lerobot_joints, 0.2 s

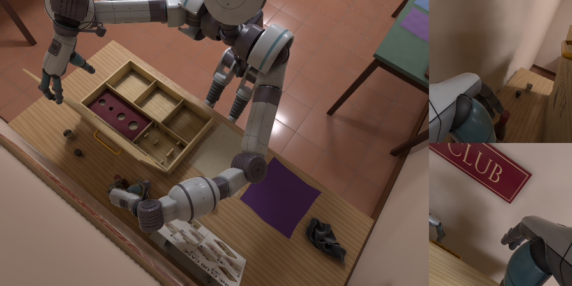R joints 118 41 -48 101 68 -112 47, 709 -203 1420, 0 0 -100, 100 0 0, 119, tips 21 -14 152, 30 130 154, 6 130 155. L joints 89 25 -44 67 98 -85 2, 817 42 1088, -53 -41 -74, -68 73 8, 55, tips 22 -20 153, 30 -95 155, 6 -96 154. Torso joints 474. Base. Camera 906 425 2197, -36 -18 -91, -59 80 8
{"right_j1.pos": 118.4, "right_j2.pos": 40.7, "right_j3.pos": -48.2, "right_j4.pos": 100.6, "right_j5.pos": 68.4, "right_j6.pos": -112.0, "right_j7.pos": 46.8, "right_grip.pos": 100, "right_thumb_x.pos": 21.3, "right_thumb_y.pos": -13.5, "right_thumb_z.pos": 151.9, "right_index_x.pos": 30.0, "right_index_y.pos": 129.6, "right_index_z.pos": 153.6, "right_middle_x.pos": 5.7, "right_middle_y.pos": 130.3, "right_middle_z.pos": 154.5, "left_j1.pos": 88.9, "left_j2.pos": 25.1, "left_j3.pos": -44.2, "left_j4.pos": 67.4, "left_j5.pos": 98.0, "left_j6.pos": -84.8, "left_j7.pos": 2.1, "left_grip.pos": 46, "left_thumb_x.pos": 21.6, "left_thumb_y.pos": -20.4, "left_thumb_z.pos": 153.1, "left_index_x.pos": 29.7, "left_index_y.pos": -95.4, "left_index_z.pos": 154.6, "left_middle_x.pos": 5.9, "left_middle_y.pos": -95.5, "left_middle_z.pos": 154.4, "t1.pos": 474.3, "forward.pos": 0.0, "left.pos": 0.0, "turn_left.pos": 0.0}

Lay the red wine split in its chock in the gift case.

{"right_j1.pos": 118.4, "right_j2.pos": 40.8, "right_j3.pos": -48.2, "right_j4.pos": 100.6, "right_j5.pos": 68.4, "right_j6.pos": -111.9, "right_j7.pos": 46.8, "right_grip.pos": 100, "right_thumb_x.pos": 21.3, "right_thumb_y.pos": -13.4, "right_thumb_z.pos": 152.0, "right_index_x.pos": 30.0, "right_index_y.pos": 129.5, "right_index_z.pos": 153.6, "right_middle_x.pos": 5.7, "right_middle_y.pos": 130.2, "right_middle_z.pos": 154.5, "left_j1.pos": 88.8, "left_j2.pos": 24.6, "left_j3.pos": -44.2, "left_j4.pos": 67.0, "left_j5.pos": 97.8, "left_j6.pos": -84.4, "left_j7.pos": 1.3, "left_grip.pos": 46, "left_thumb_x.pos": 21.5, "left_thumb_y.pos": -19.9, "left_thumb_z.pos": 153.1, "left_index_x.pos": 29.8, "left_index_y.pos": -95.2, "left_index_z.pos": 154.6, "left_middle_x.pos": 5.9, "left_middle_y.pos": -94.9, "left_middle_z.pos": 154.4, "t1.pos": 474.3, "forward.pos": 0.1, "left.pos": 0.0, "turn_left.pos": 0.0}
